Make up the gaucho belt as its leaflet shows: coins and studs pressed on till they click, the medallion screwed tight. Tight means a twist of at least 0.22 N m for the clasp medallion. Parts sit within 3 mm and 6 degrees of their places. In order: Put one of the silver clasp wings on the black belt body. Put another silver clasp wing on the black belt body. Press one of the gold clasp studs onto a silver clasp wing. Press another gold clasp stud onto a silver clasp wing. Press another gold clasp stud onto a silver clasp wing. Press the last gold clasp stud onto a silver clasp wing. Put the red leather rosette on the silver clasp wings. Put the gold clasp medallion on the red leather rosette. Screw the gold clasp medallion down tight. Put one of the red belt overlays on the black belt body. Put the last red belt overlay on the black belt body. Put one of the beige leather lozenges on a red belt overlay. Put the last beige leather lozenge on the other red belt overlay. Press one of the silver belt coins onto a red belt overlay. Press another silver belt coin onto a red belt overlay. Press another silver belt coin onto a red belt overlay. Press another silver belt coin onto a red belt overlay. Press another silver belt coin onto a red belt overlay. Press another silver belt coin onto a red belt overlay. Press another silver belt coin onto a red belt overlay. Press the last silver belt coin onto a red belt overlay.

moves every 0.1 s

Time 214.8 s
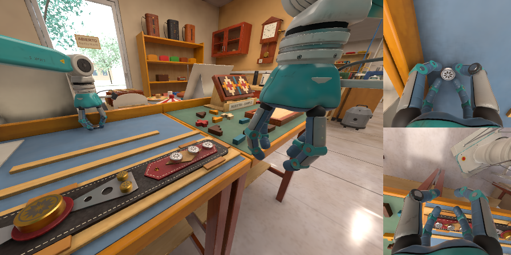C522 R532529292500600500400500491040t500473623i527500623m500527623r473500623e602484273 L402547366500600501599500486031t500522623i522500623m500477623r477500623e386482296

Lt500495500i494500500m500505500r505500500
Lt500495500i494500500m500505500r505500500
Lt500499500i494500500m500503500r505500500
Lt500497499i495500498m500505498r504500498
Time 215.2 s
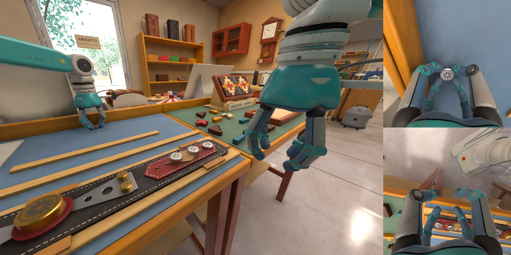C522 R532529292500600500400500491040t500473623i527500623m500527623r473500623e602484273 L402547366500600501599500486026t500519624i519500624m500480624r479500624e386482296

hold
L500500498m500504498
L500494498i496500498
L500485498
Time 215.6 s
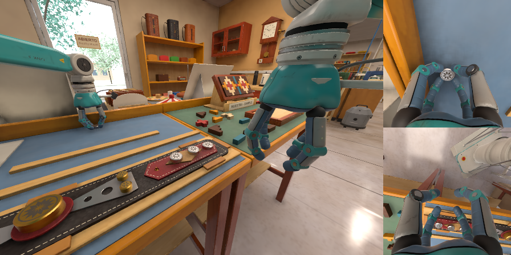C522 R532529292500600500400500491040t500473623i527500623m500527623r473500623e602484273 L402546366500600501599500486025t500519624i518500624m500480623r480500623e386482295

L500474499
L502469497
L509476491
L518485484
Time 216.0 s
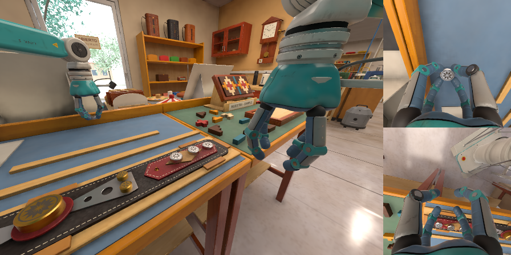C522 R532529292500600500400500491040t500473623i527500623m500527623r473500623e602484273 L405536364500600501599500486025t500519624i518500623m500480623r480500623e384477294

L529492474e487490490
L536496466
R500498499 L541498463
L543498464
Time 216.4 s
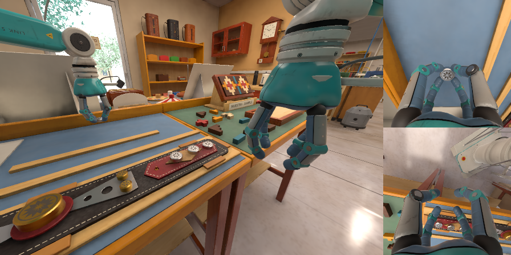C522 R532529292500600500400500491040t500473623i527500623m500527623r473500623e602484273 L421534350500600501599501486025t500519624i518500623m500480623r480500623e379473291

L544499464
L545499464
L545498464
L545496465
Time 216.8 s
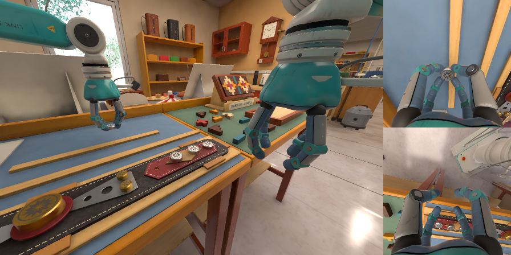C522 R532529292500600500400500491040t500473623i527500623m500527623r473500623e602484273 L438535337500600501599500486025t500519624i518500623m500480623r480500623e381473292

L543497465
L541499464
L540499464
L540497464
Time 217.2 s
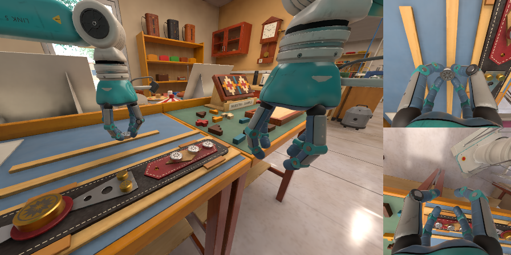C522 R532529292500600500400500491040t500473623i527500623m500527623r473500623e602484273 L458534320500600501599500486025t500519624i518500623m500480623r480500623e388475297

L541497464
L542500463
L539501465e534504514
L533501469
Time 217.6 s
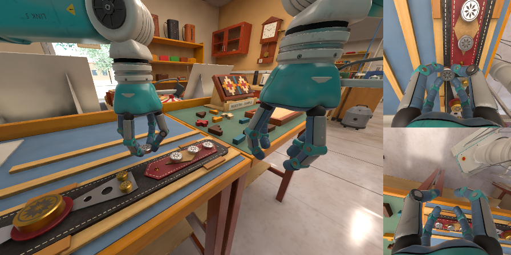C522 R532529292500600500400500491040t500473623i527500623m500527623r473500623e602485273 L475535305500600501599500486025t500519624i518500623m500480623r480500623e401478304

L522505478
L512511487
L505510494
L501505498
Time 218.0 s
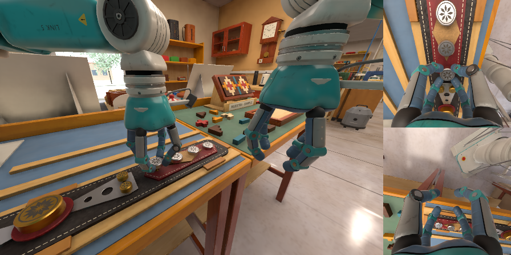C522 R532529292500600500400500491040t500473623i527500623m500527623r473500623e602485273 L480540301500600501599500486025t500519624i518500623m500480623r480500623e408481306

L499502499
L498501500
hold
L499499500
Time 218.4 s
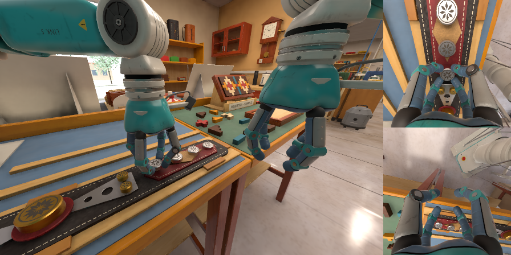C522 R532529292500600500400500491040t500473623i527500623m500527623r473500623e602484273 L480541301500600501599500486025t500519624i518500623m500480623r480500623e408482305

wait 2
L500499500
L500500500
L500501500
L500503500
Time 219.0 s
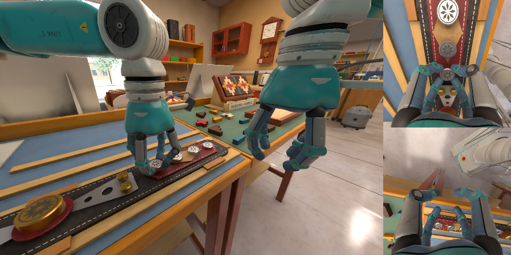C522 R532529292500600500400500491040t500473623i527500623m500527623r473500623e602484273 L480541301500600501599500486025t500519624i518500623m500480623r480500623e408482305

L500504500
L500503500i497501499m499503499r503500500
L500501500
L499501500
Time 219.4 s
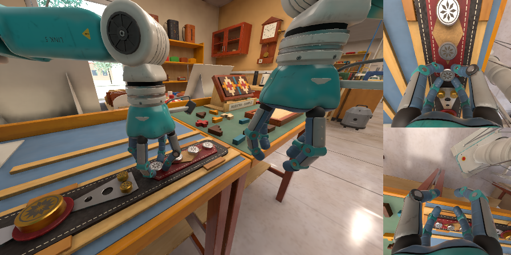C522 R532529292500600500400500491040t500473623i527500623m500527623r473500623e602485273 L480543301500600501599500486025t500519623i518500623m500480623r479500623e408483305

hold
hold
L499493499t500499499i499500499m500502499r501500499
L499485499t500499500i499500500m500501500r501500500
L499476497500500500500t500501500i501500500m500498500r499500500
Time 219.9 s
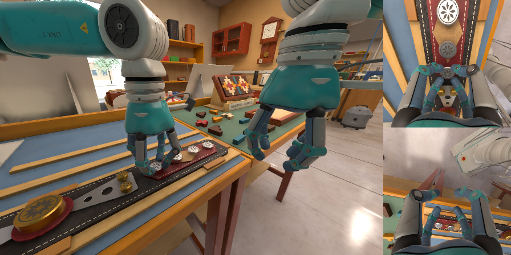C522 R532529292500600500400500491040t500473623i527500623m500527623r473500623e602484273 L480541301500600500599500486025t500519623i518500623m500481623r480500623e408482305

L499471492t500508500i508500500m500492500r493500500
L498464483t500516500i516500500m500484500r485500500
L496460476t500522500i523500500m500478500r478500500
L495463477m500483500r483500500
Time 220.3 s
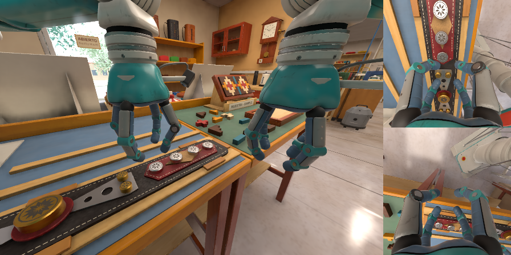C522 R532529292500600500400500491040t500473623i527500623m500527623r473500623e602484273 L479527295500600501599500486050t500532624i530500623m500469623r469500623e407474306

L496471481
L498483489
hold
hold
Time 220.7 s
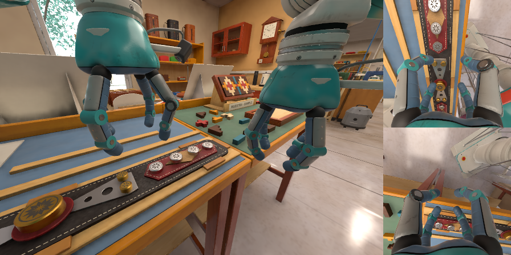C522 R532529292500600500400500491040t500473623i527500623m500527623r473500623e602484273 L478519290500600501599500486070t500542623i542500623m500458623r458500623e407470306

hold
hold
hold
hold
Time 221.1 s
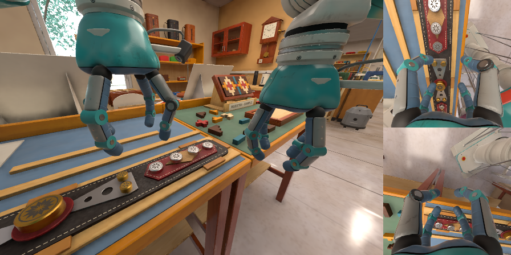C522 R532529292500600500400500491040t500473623i527500623m500527623r473500623e602484273 L478519290500600500599500486071t500542623i542500623m500458623r458500623e407470306

hold
hold
hold
hold
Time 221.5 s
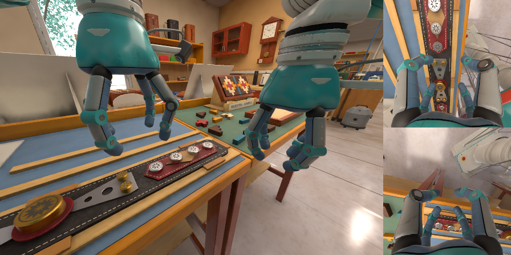C522 R532529292500600500400500491040t500473623i527500623m500527623r473500623e602484273 L478519290500600500599500486071t500542623i542500623m500458623r458500623e407470306

done
